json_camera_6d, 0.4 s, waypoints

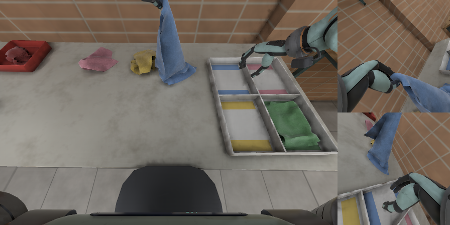R 275 -148 393, 0 45 89, -50 -77 39, 35, tips 12 16 105, 18 63 106, 4 63 105. L -25 -295 311, 20 5 98, -40 91 4, 0, tips 13 -39 102, 18 -49 105, 3 -43 103. Base. Head 0 49. Camera 445, 0 -45 -89
{"right": {"position": [0.275, -0.148, 0.393], "rotation": [-0.864, 0.448, -0.228, -0.503, -0.771, 0.390], "gripper": 0.035, "thumb": [0.012, 0.016, 0.105], "index": [0.018, 0.063, 0.106], "middle": [0.004, 0.063, 0.105]}, "left": {"position": [-0.025, -0.295, 0.311], "rotation": [0.891, 0.403, -0.208, -0.404, 0.914, 0.037], "gripper": 0.000, "thumb": [0.013, -0.039, 0.102], "index": [0.018, -0.049, 0.105], "middle": [0.003, -0.043, 0.103]}, "base": [0.000, 0.000, 0.000], "head": [0.000, 0.849]}

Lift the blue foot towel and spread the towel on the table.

{"right": {"position": [0.276, -0.147, 0.392], "rotation": [-0.864, 0.448, -0.227, -0.503, -0.771, 0.390], "gripper": 0.035, "thumb": [0.013, 0.016, 0.105], "index": [0.018, 0.062, 0.105], "middle": [0.004, 0.063, 0.105]}, "left": {"position": [-0.035, -0.293, 0.247], "rotation": [0.880, 0.421, -0.219, -0.401, 0.907, 0.128], "gripper": 0.000, "thumb": [0.015, -0.049, 0.097], "index": [0.017, -0.037, 0.100], "middle": [0.004, -0.043, 0.103]}, "base": [0.000, 0.000, 0.000], "head": [0.000, 0.849]}
